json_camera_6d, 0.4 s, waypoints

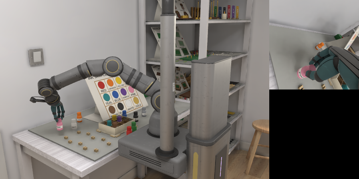R -382 147 1278, 2 97 25, 20 -25 95, 16, tips 12 25 104, 18 52 105, 4 54 105. Base. Camera 559, -2 -97 -25
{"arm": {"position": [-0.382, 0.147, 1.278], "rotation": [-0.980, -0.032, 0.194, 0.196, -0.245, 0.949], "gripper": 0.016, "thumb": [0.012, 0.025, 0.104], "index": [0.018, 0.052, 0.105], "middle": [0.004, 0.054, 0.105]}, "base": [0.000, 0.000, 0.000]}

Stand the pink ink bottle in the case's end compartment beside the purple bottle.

{"arm": {"position": [-0.287, 0.098, 1.306], "rotation": [-0.878, -0.101, 0.467, 0.478, -0.232, 0.848], "gripper": 0.001, "thumb": [0.013, 0.038, 0.100], "index": [0.018, 0.044, 0.102], "middle": [0.004, 0.050, 0.103]}, "base": [0.000, 0.000, 0.000]}
